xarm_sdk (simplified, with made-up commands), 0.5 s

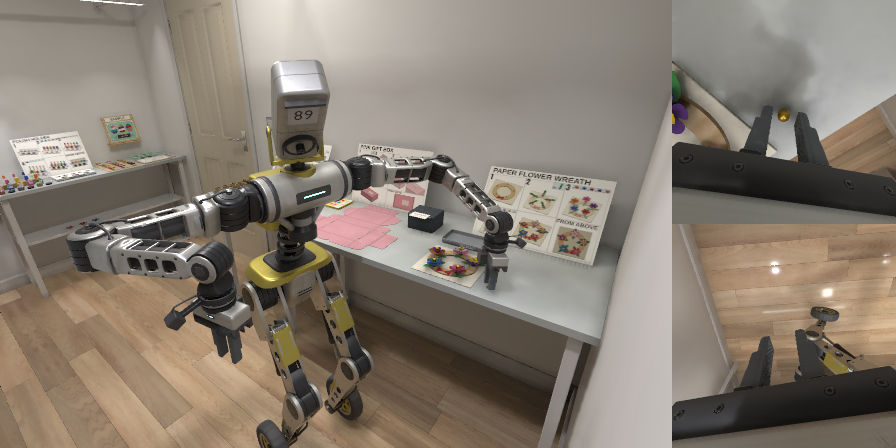R 309 -374 153, 0 0 -100, -94 -34 0, 28. L 438 426 20, 0 1 -100, 72 -69 0, 27. Base. Camera 886 -546 672, -71 57 -40, 64 77 -4
right.set_servo_cartesian([308.8, -374.2, 153.0, 179.9, -0.2, -70.1])
right.set_gripper_position(213)
left.set_servo_cartesian([437.8, 425.8, 20.2, -179.8, -0.2, 46.5])
left.set_gripper_position(212)
base.move(0.0, 0.0, 0.0)

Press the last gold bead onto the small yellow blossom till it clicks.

left.set_servo_cartesian([437.6, 425.9, 18.3, -180.3, -0.2, 46.4])
left.set_gripper_position(57)
base.move(-0.1, 0.0, 0.0)
